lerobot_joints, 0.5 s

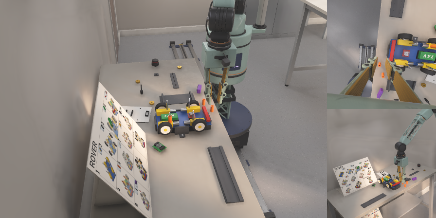R joints 20 39 98 0 42 -21, 778 -279 100, 0 0 -100, 0 -100 0, 33. Torso joints 104. Base. Camera 1811 -574 798, -81 6 -58, 9 100 -3
{"j1.pos": 20.4, "j2.pos": 39.4, "j3.pos": 98.3, "j4.pos": -0.1, "j5.pos": 42.2, "j6.pos": -20.6, "grip.pos": 19, "t1.pos": 103.6, "forward.pos": 0.0, "left.pos": 0.0, "turn_left.pos": 0.0}

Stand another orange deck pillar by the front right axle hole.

{"j1.pos": 20.4, "j2.pos": 39.5, "j3.pos": 98.1, "j4.pos": -0.2, "j5.pos": 42.4, "j6.pos": -20.5, "grip.pos": 19, "t1.pos": 103.6, "forward.pos": -37.4, "left.pos": -0.9, "turn_left.pos": 0.0}
